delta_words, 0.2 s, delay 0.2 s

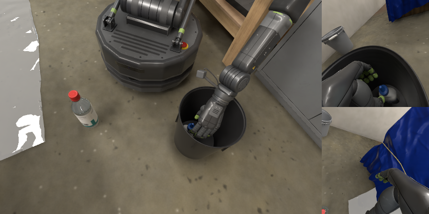R -374 188 305, 0 100 0, -33 0 -94, 96, tips 15 -12 123, 21 106 124, 4 106 125, -13 107 122, -28 104 102. L 183 617 270, -20 98 7, 33 0 95, 49, tips 15 -14 124, 21 -79 125, 4 -79 125, -12 -79 122, -27 -81 109. Camera 807, 7 87 48, 100 -8 0

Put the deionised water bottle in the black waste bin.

R right 0 L left 1 up 77 away 1 tipaway 0 open 1t500500500i500500500m500500500r500500500l500500500
